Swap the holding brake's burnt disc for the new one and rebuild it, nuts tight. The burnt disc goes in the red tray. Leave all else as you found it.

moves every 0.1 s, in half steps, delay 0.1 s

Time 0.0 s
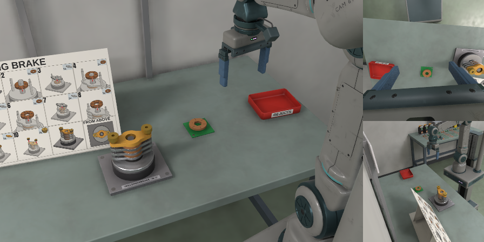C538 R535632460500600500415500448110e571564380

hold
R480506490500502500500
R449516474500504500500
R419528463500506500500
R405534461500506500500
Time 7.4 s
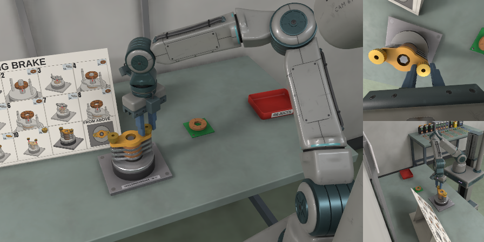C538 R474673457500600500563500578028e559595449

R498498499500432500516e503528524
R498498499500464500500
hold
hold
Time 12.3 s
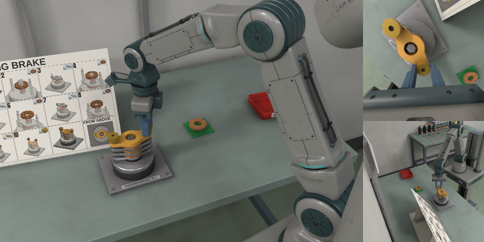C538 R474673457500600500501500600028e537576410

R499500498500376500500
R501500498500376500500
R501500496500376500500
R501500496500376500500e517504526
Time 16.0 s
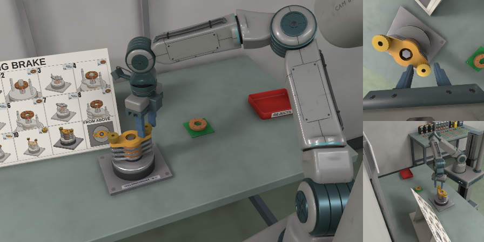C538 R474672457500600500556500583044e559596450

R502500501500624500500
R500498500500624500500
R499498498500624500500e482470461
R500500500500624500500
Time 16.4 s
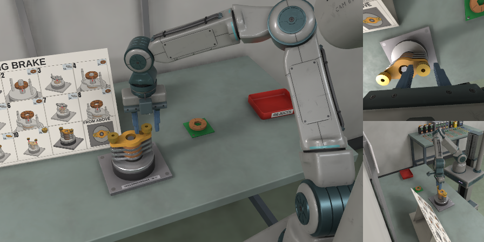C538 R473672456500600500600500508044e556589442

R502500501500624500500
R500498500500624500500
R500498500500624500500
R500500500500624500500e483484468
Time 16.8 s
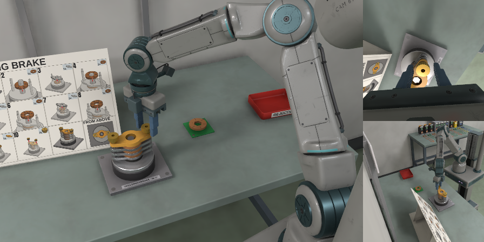C538 R472672457500600500568500426044e552583433

R500500500500622500500
R501500502500622500500
R499500502500624500500
R500502500500624500500
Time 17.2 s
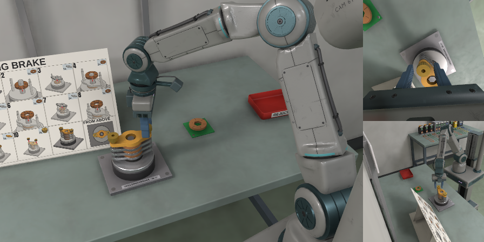C538 R472672458500600500485500401044e548580426

R500500500500624500500
R501500498500624500500e485492479
R501498498500624500500
R501500498500624500500
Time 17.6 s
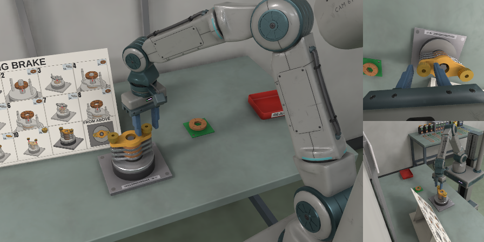C538 R473672458500600500413500450044e545578421

R499500498500624500500
R500498500500622500500
R499498502500622500500
R500500500500624500500
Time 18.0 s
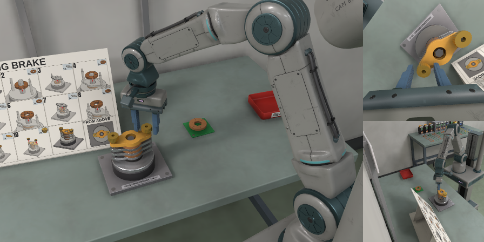C538 R473672458500600500407500537044e541576416

R500500500500624500500
R502500501500624500500e490500484
R502500501500624500500
R500500500500620500500
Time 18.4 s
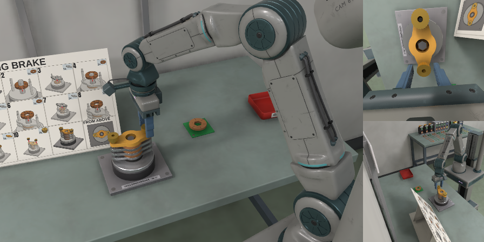C538 R474672457500600500471500596044e538576412

R498500499502596501500
R500500500502568501460
R502500501500536500460
R500498500500512500472
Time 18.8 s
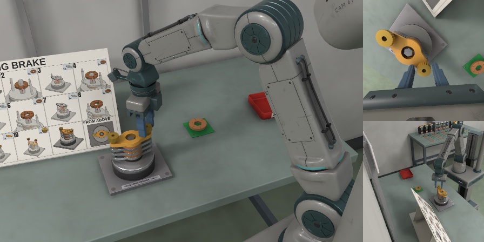C538 R474672457500600501540500592028e536576409

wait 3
R500498500500500500500
hold
hold
R500496500
hold
hold
R500496500500450500500
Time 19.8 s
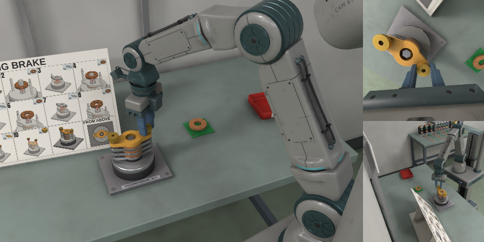C538 R474672457500600500545500589028e536576408

R501496498500400500500
R501496498500378500500
R501496498500376500500e518500524
R501496498500376500500
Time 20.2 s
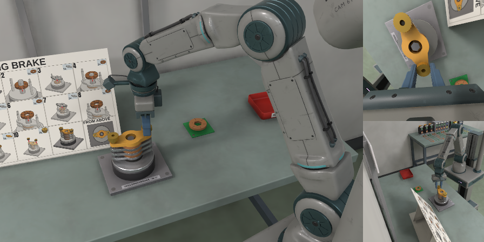C538 R474672457500600500490500599028e538576410

R501498498500376500500
R501498498501376498500
R501498498500376500500
R501498498500376500500
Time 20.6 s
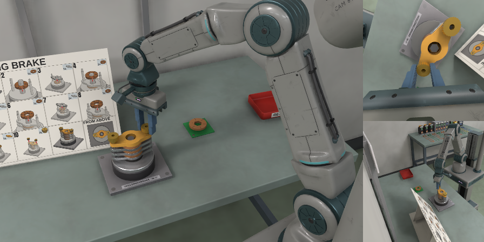C538 R473672458500600500410500544028e541576415

R501498498500376500500
R501498498500376500500e517506526
R501498498500376500500
R501498496500376500500
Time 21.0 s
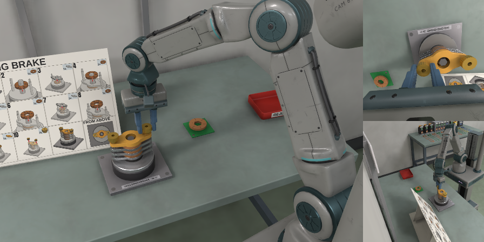C538 R473672458500600500410500457028e544577419

R501498496501376498500
R501498496501376498500
R501498496501376498500e519514533
R501498498501376498500
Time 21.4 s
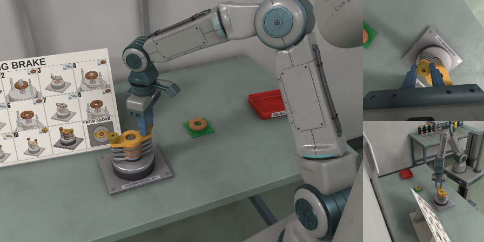C538 R472672458500600500477500403028e547579425

R501498498500376500500
R502498499500376500500
R502498499500376500500
R501498498500376500500
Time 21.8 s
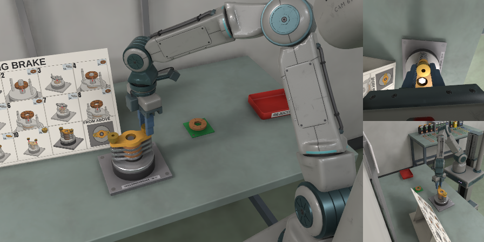C538 R472672457500600500553500415028e551582432

R501498498501376498500e519526541
R501498498500376500500
R501498498500376500500
R501498498500376500500
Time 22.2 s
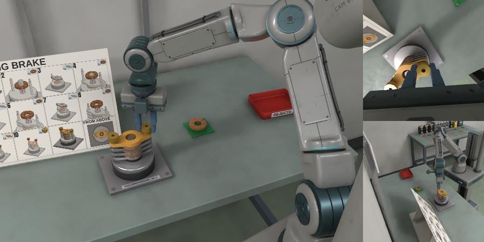C538 R473672456500600501600500499028e555587440

R500498500498376499500
R500498500498376499500e516542544
R500496500500380500500
R500496500500404500500
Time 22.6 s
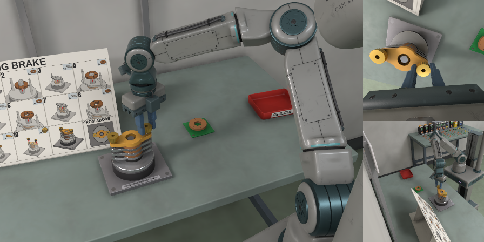C538 R474672457500600500563500578028e558594448

R500496500500432500516
R500496500500464500500
hold
R502502501500498500500
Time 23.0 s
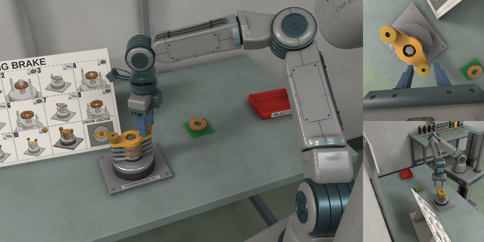C538 R474671457500600500526500597044e560599453

hold
R501500498
hold
hold
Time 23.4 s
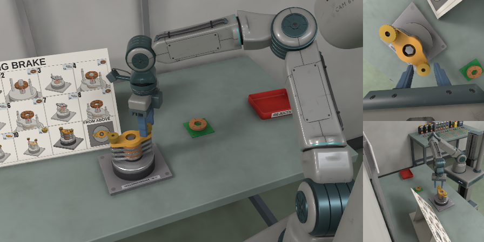C538 R474672457500600501525500597044e560599453

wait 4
R500502500
hold
hold
hold
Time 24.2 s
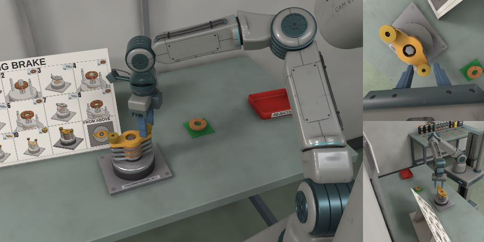C538 R474672457500600500525500597044e560599453

R500498500500550500500e497488489
R500498500500600500500
R500498500500622500500
R500500500500624500500
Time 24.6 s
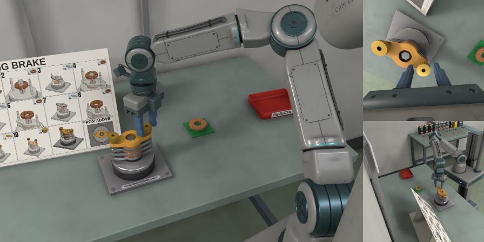C538 R474672457500600500565500576044e559596450

R500500500500624500500
R500500500500624500500e484468462
R500498500500624500500
R502500501500624500500
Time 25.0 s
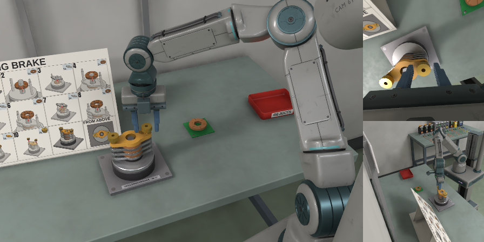C538 R473672456500600500600500496044e556589441

R502498499500624500500
R501500498500624500500
R500500500500624500500e483482468
R499500502500622500500
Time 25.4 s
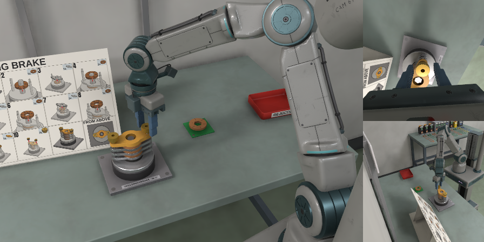C538 R473672457500600500568500426044e552583433

R499500502500622500500
R500500500500624500500
R501498498500624500500
R501498498500624500500
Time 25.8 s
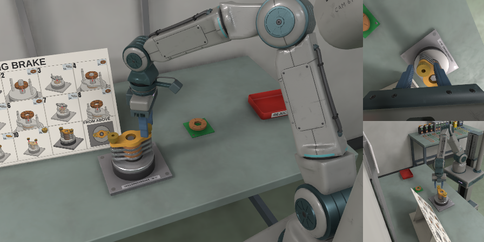C538 R472672457500600500474500403044e548580426

R500500500500624500500e484492478
R500500500500624500500
R500500500500624500500
R501500498500624500500
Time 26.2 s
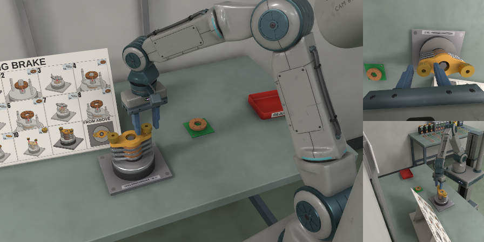C538 R473672458500600500408500460044e545577421

R500500500500624500500
R502500501500624500500
R502500501500622500500
R500500500500622500500e489500486
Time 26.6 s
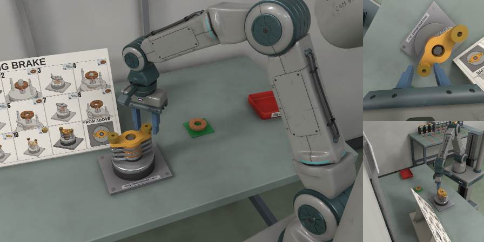C538 R474672458500600500412500547044e541576415

R499500502500624500500
R499500502500624500500
R500500500500624500500
R501500498500620500500
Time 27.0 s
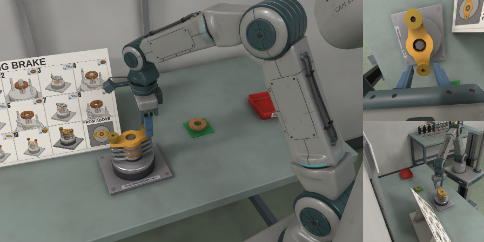C538 R474672457500600500481500598044e539576412

R500500500500596500500
R500498500500568500460
R501500502500536500460
R502500501502512501468
